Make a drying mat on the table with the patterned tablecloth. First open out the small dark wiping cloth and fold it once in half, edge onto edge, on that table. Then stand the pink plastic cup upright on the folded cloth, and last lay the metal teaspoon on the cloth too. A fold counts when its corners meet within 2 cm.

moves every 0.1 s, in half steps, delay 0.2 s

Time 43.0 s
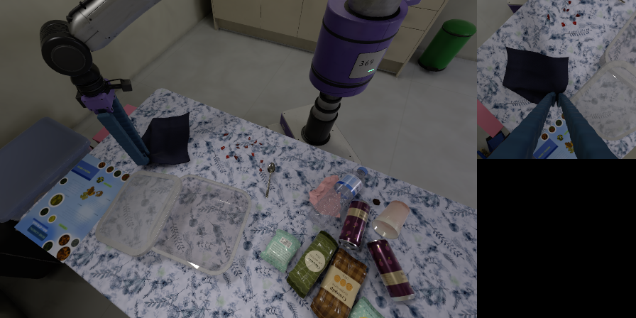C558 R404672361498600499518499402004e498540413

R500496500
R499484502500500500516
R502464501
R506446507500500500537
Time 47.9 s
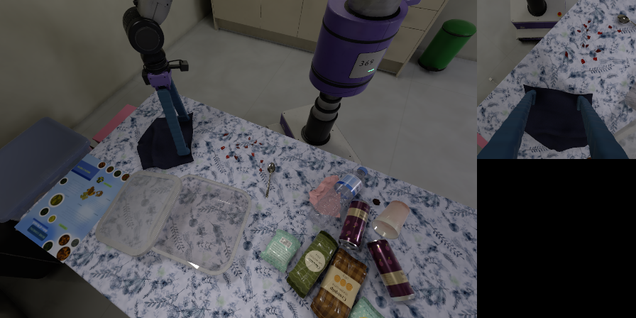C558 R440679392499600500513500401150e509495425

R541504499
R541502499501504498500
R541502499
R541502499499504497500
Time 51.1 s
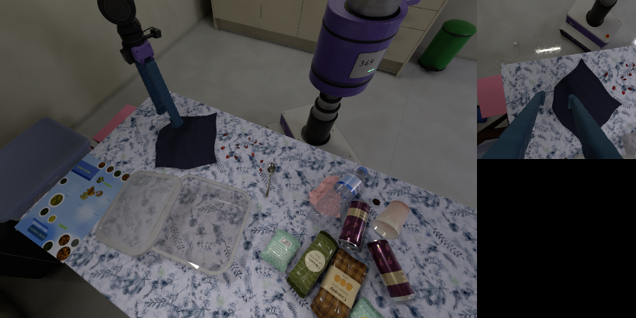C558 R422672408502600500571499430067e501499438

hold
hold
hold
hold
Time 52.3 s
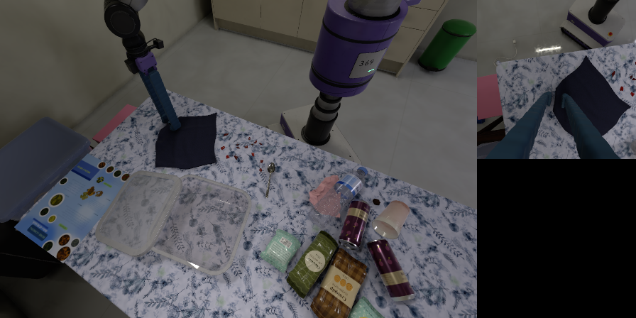C558 R422677409501600499571499430036e500502437

hold
hold
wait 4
R503498497502500501490
R509498493500500500480
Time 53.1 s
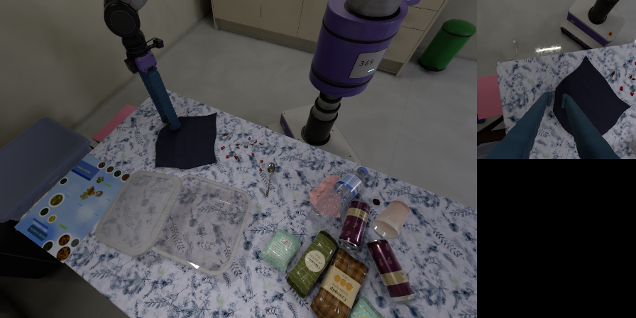C558 R422677408501600499571499430036e500502437

R511498489
R510500491500500500492
R507500492500500500492
R507498494
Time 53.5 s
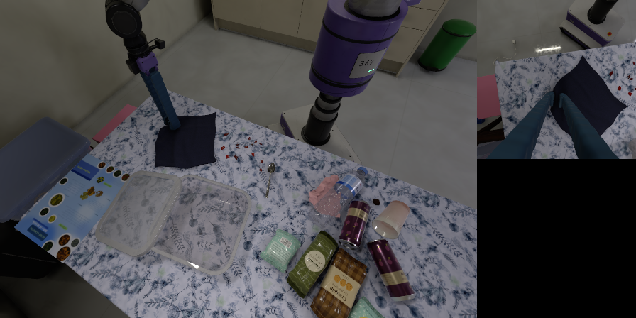C558 R424677407501600500571499429007e501501436

R503498497500500500495
hold
hold
hold
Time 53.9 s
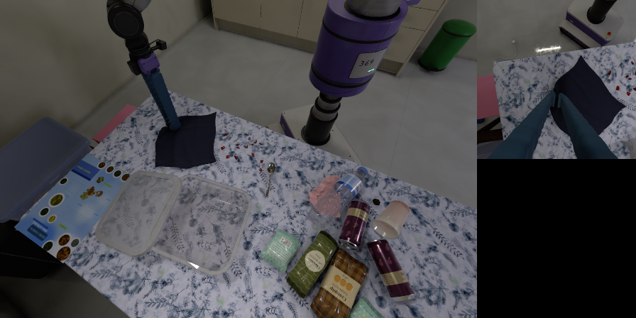C558 R424677406501600500571499429003e501501436

hold
R503478497508500507500
R506460496517500517500
R507456492523500522500
R507468492527500524500
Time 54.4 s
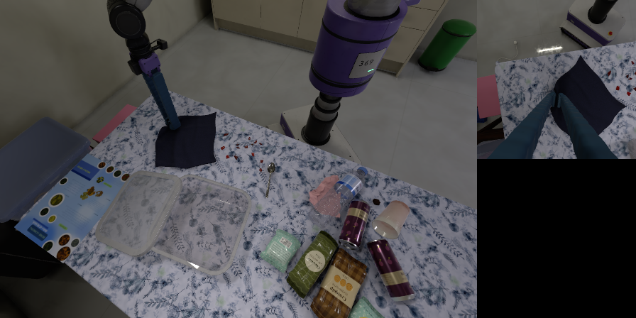C558 R425673406495600504571507429003e505495432

R507476494529500524500
R508478490526500526500
R511490487526500526500
R514504486525500523500
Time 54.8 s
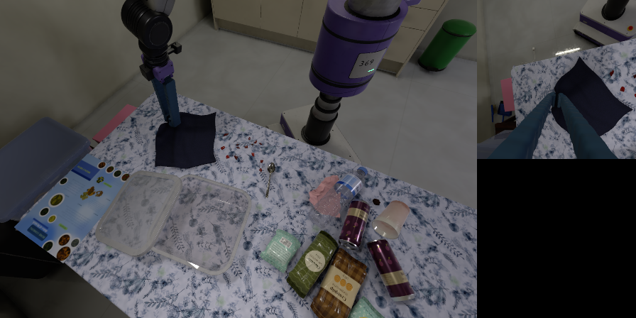C558 R427667404477595522567531433003e516489419

R516514481522500520500
R519522480517500517500
R518526481
R517524483503500503500
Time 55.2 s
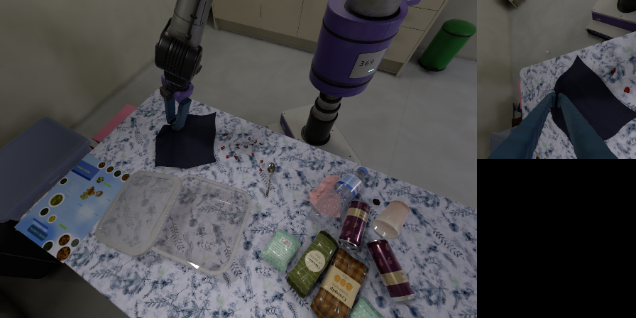C558 R430670400464586536561551439003e522495404

R510514491
hold
hold
hold
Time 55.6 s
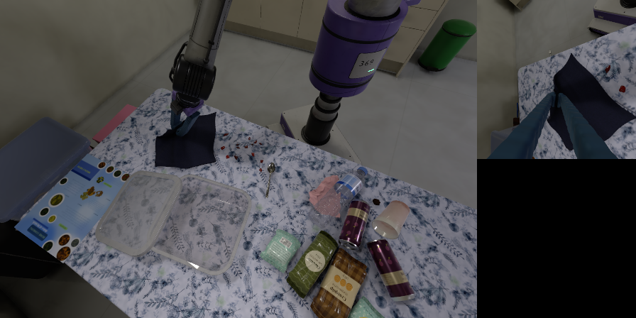C558 R432674398463585537561553440003e523498400

hold
hold
R491500512
R480502522498500499500
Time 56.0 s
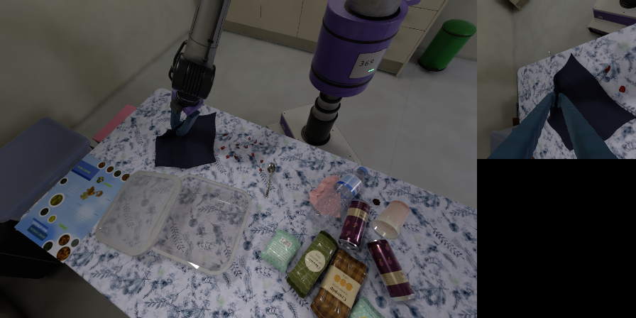C558 R432674398463585537561552440003e523498401

R474502526492500493500
R475500525486500486500
R480500522480500479500
R484500517474500474500
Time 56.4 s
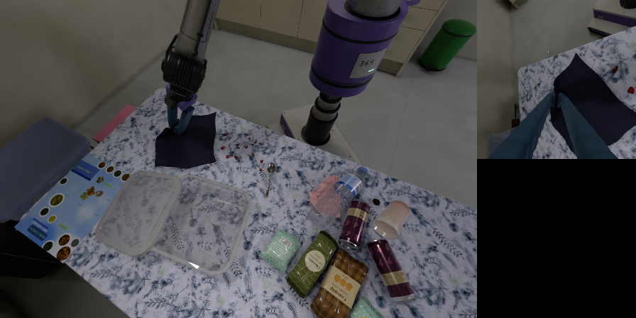C558 R428675403468589533563546438003e518497408

R487498512472500474500
R490500509470498473500
R493502506470498473500
R493502506469500470500
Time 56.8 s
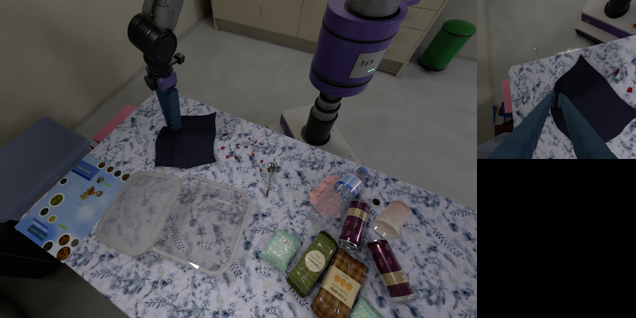C558 R425675406485598516569522431003e509496424

R494500504475500477500
hold
hold
hold
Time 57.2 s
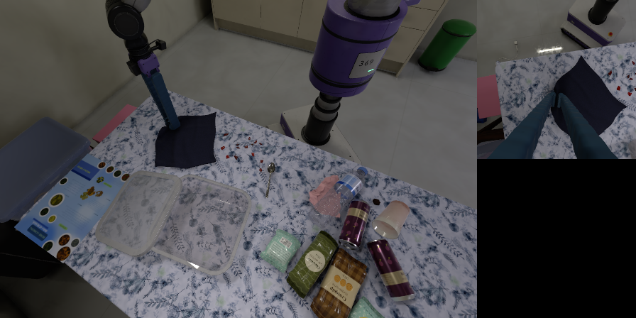C558 R424676406501600500571499430003e501501436

R502500501
hold
hold
hold
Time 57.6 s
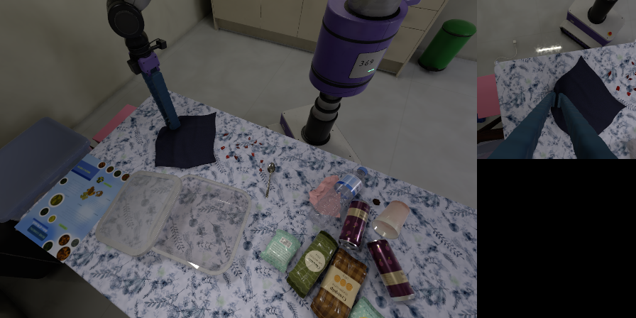C558 R424676406500600500571500430003e502500436

hold
R500500500
R500504500
R500506500
R500508500
R502508501
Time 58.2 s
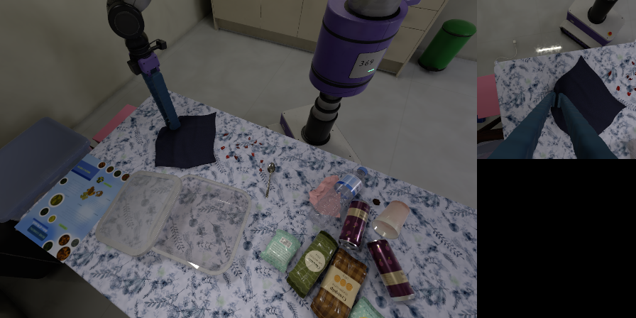C558 R424677406500600500571500430003e501501435

R500498500500500500510
R500496500500500500508
hold
hold
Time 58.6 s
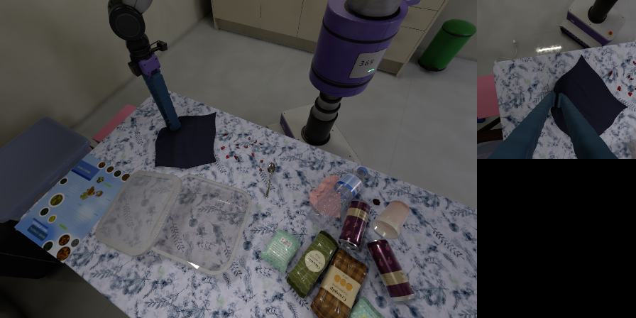C558 R424677406500600500571500430013e501501435

hold
hold
R495500507500500500516
R489500511500500500534
R486500514
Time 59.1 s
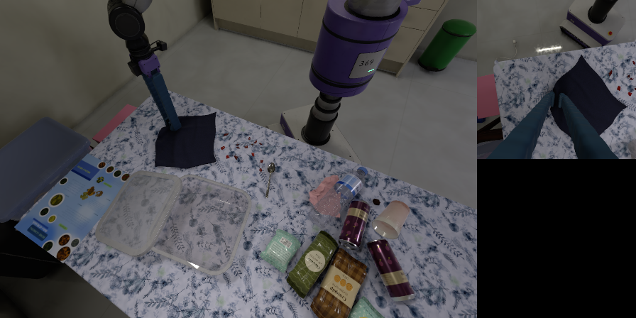C558 R424677406500600500571500430014e501501435

R486498514500500500517
R489490511
R495480507500500500512
R503460497
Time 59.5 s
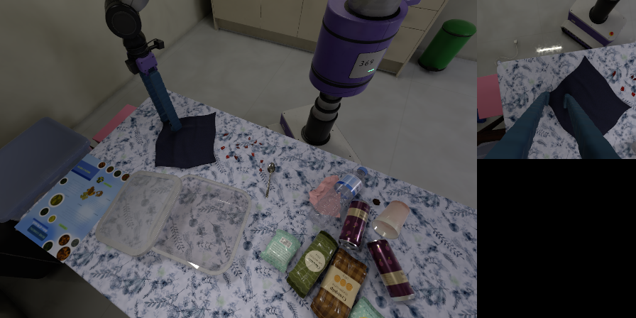C558 R421677409500600500571500430052e500502437

R510448491
R507460492
hold
hold
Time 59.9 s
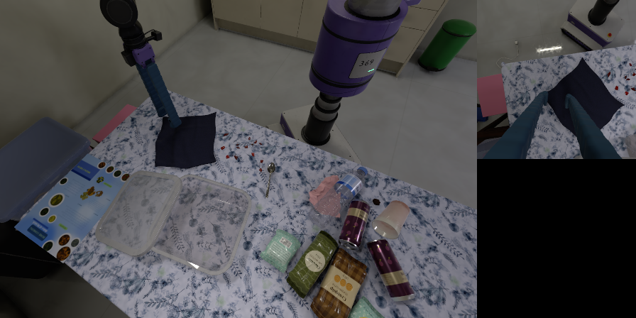C558 R422668408500600500571500430064e503496437

hold
hold
hold
R517480483500520500497
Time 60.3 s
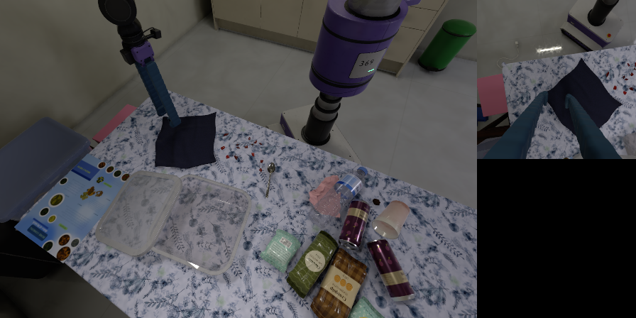C558 R422668408500600500571500430064e503496437

R536464465500538500493
R544456455500546500500
R541460456500546500497
R538460459499546497500
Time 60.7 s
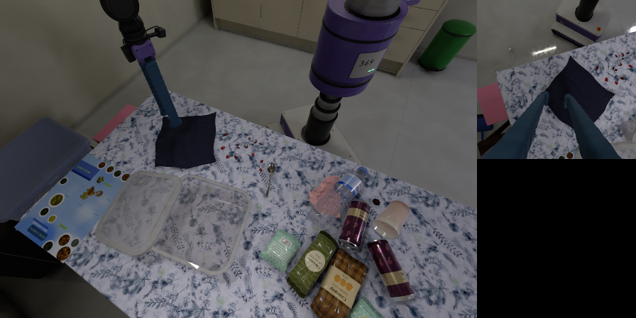C558 R428663402499600500553500415057e508490434

R540458458499546497496
R540460458499546497500
R539464462499542497500
R524476477499526497500
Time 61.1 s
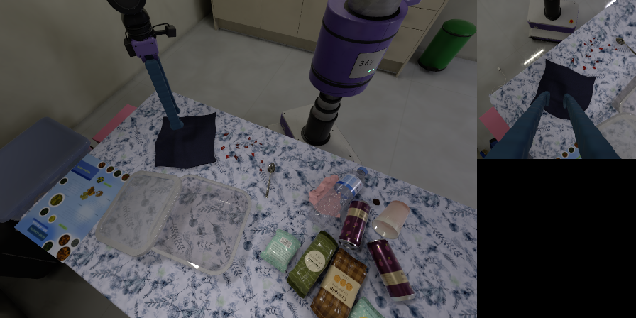C558 R437654392499600500520500402050e515482430

R507492492
hold
hold
R503510465500502500504
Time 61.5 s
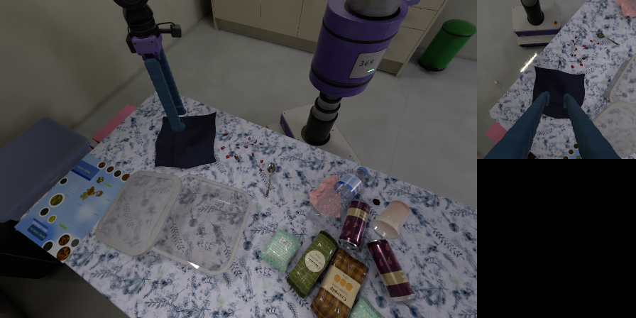C558 R440652389500600500509500400050e517480428

R509522428500504500507
R514532411
R511530414500504500503
R510528416
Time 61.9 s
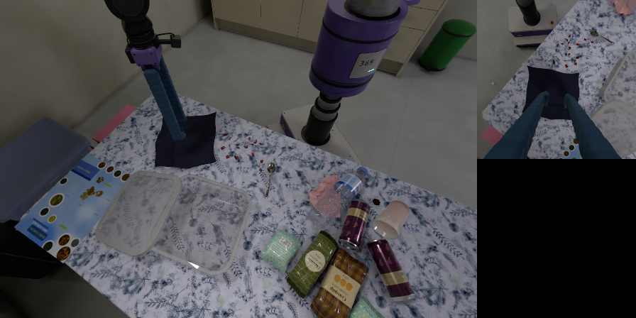C558 R441656377500600501507501400057e517486420

R508526419497504501500
R508514452
R501502486
hold
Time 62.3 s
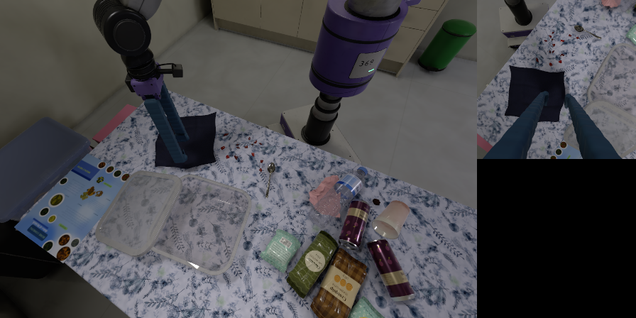C558 R444662361501600502504502400060e517495410

hold
R501514481506498500480
R501528466513496501500
R498542471
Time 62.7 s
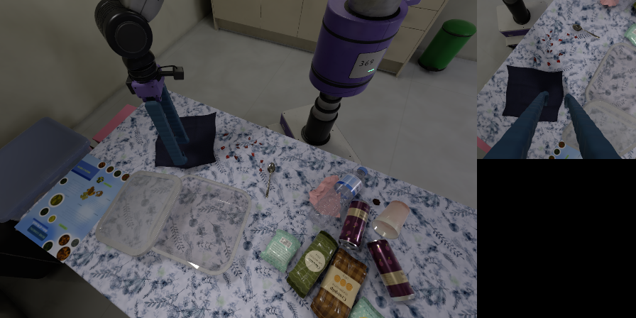C558 R443662360500600502505502400057e517497409

R499542491504500501500
R499540504
R500542500
R500526500
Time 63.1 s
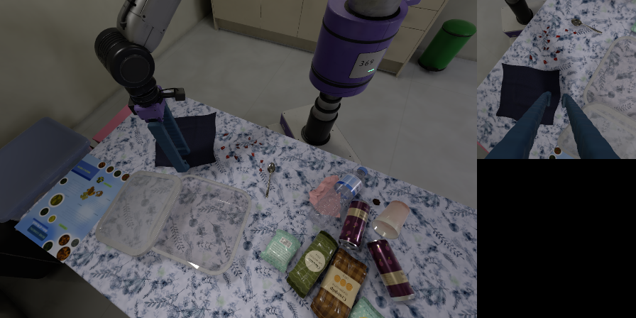C558 R443672357500600507506507400040e516507403

hold
hold
R502498501
hold
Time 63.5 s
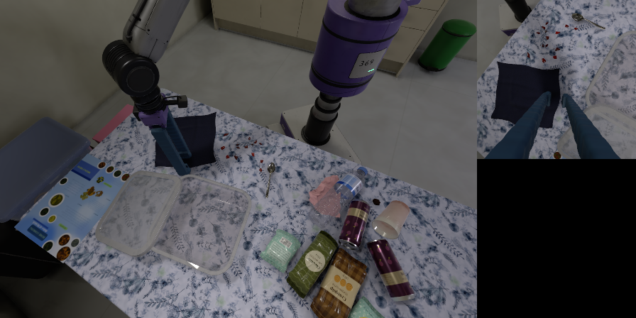C558 R443675357500600507506507400040e515508402

R500502500
R500506500
R500508500
R499508502
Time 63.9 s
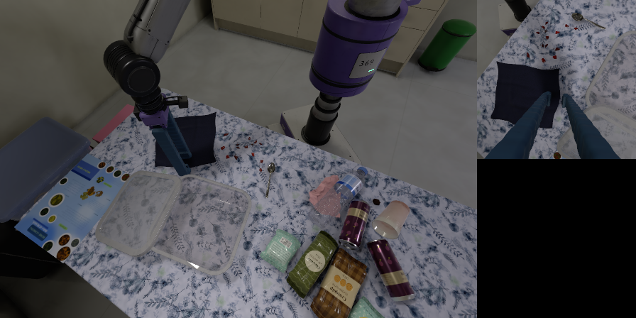C558 R443676356500600507506507400040e515509402

R499508502
R500508500
R500498500
hold
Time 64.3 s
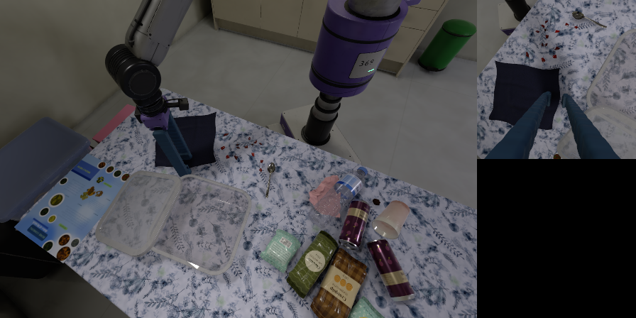C558 R443678357500600507506507400039e515510402

hold
hold
hold
hold
hold
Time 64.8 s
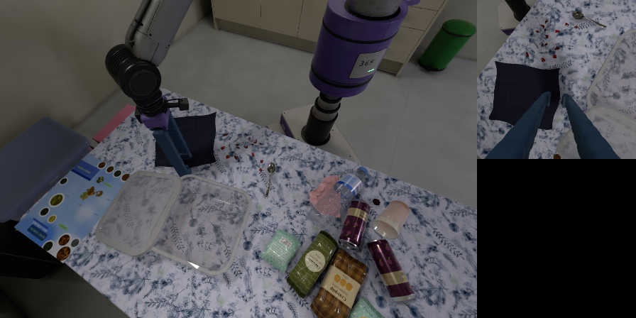C558 R443678356500600507506507400040e515510402

R501500503
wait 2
R500500506500500500491
R499500513500500500482
R500500517
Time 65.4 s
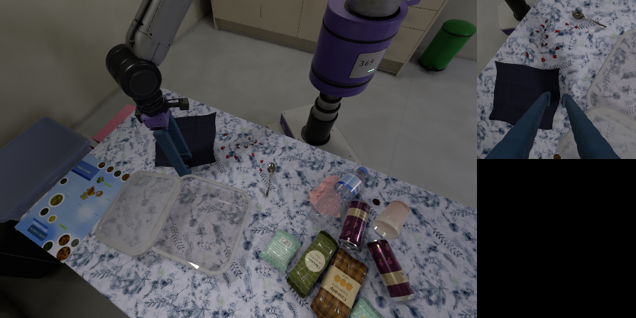C558 R443678357500600507506507400033e515509402

R499500514500500500490
R499500514
R499500514
hold
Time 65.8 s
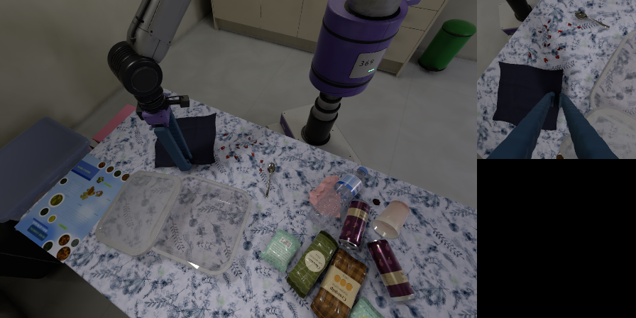C558 R443678360500600507506507400012e515508404

hold
hold
R499500502500500500494
R499500502500500500494
R499500502500500500494
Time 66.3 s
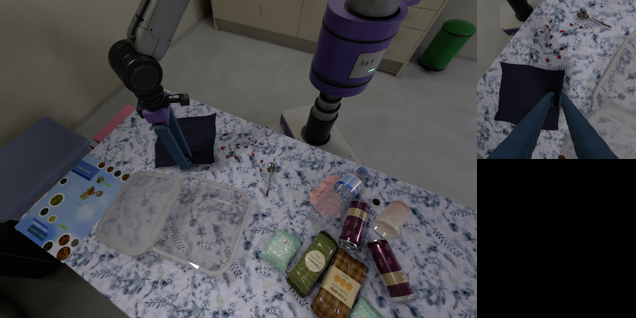C558 R443678361500600507506507400012e514508404

hold
hold
hold
R500500500500498500490
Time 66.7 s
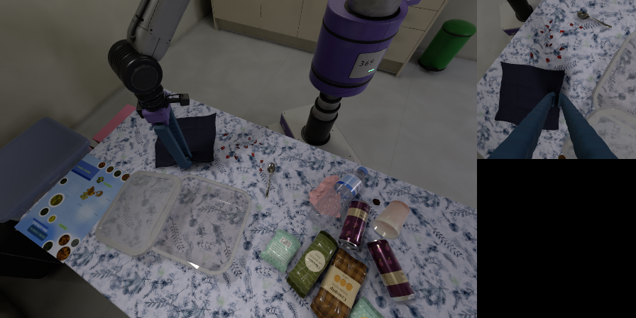C558 R443678361500600507506507400005e514508404

hold
hold
hold
hold
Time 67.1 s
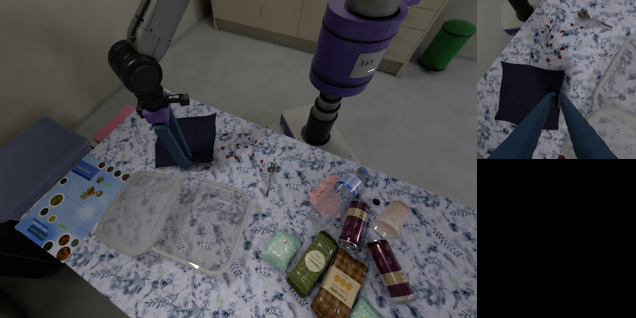C558 R443678361500600508506508400004e514508404

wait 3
R499478514489500500500
R497456529479500498500
R496442542473500498500
R495448545475500497500
R497458551478500496500
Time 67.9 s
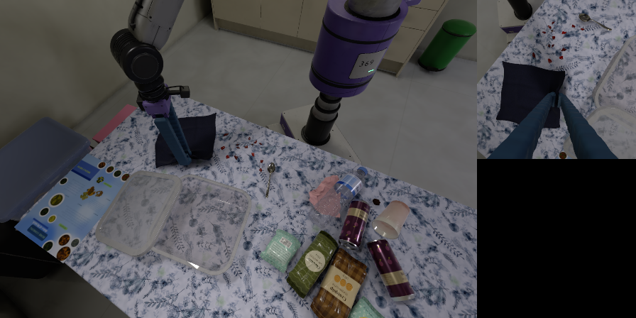C558 R443672365499600498507498400003e514495415

R496464559478500496500
R495474567478500496500
R495482571480500496500
R496492574482500497500
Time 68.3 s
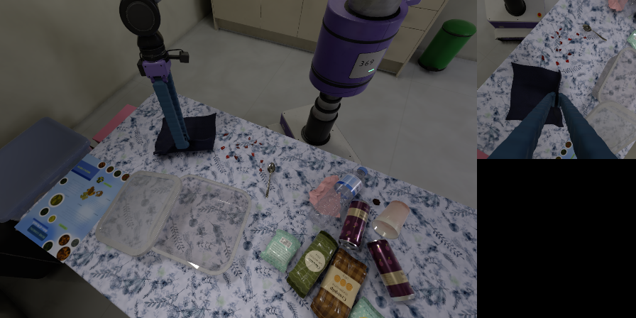C558 R442664377500598481506481402003e512484432

R496498574484500496500
R496508574486498497500
R495514571488498497500
R495518571487500499500
